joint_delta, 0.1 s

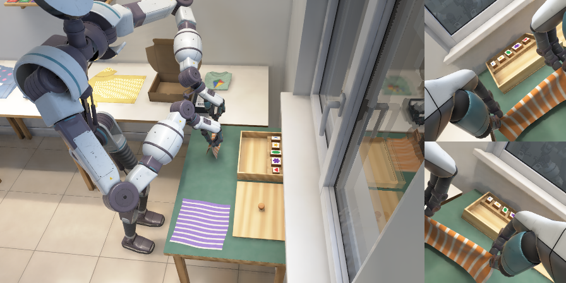R joints 42 25 -65 120 12 -88 59, 510 74 119, -1 2 -100, 98 21 -1, 0, tips 22 55 152, 30 72 154, 6 67 154. L joints 89 66 -121 132 17 -63 96, 485 257 119, 1 2 -100, -100 -5 -1, 0, tips 20 -51 152, 31 -65 155, 5 -61 153. Torso joints 563. Camera 837 -1026 1270, -20 68 -71, 97 23 -5

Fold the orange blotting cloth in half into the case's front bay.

R509504511505516492493501t504530485i499482493m501491496 L517492504502524493492500t506469486i498525489m501508496
